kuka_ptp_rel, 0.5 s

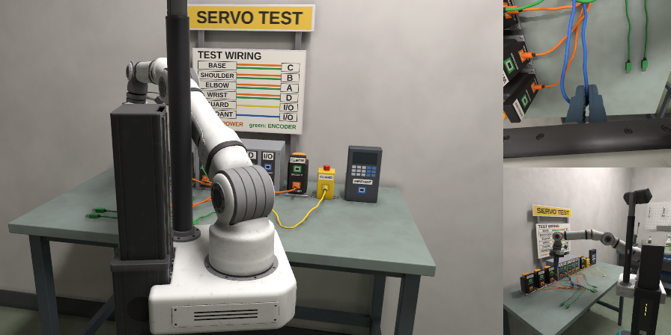R joints -115 55 38 6 81 128, -272 665 246, -13 4 -99, -24 -97 -1, 5. Torso joints 535. Base. Camera -16 -860 557, 11 96 -27, 99 -10 2

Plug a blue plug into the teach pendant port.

PTP_REL {A1 0.01, A2 0.02, A3 -0.05, A4 0.00, A5 0.03, A6 0.00}
GRIP(6.7)
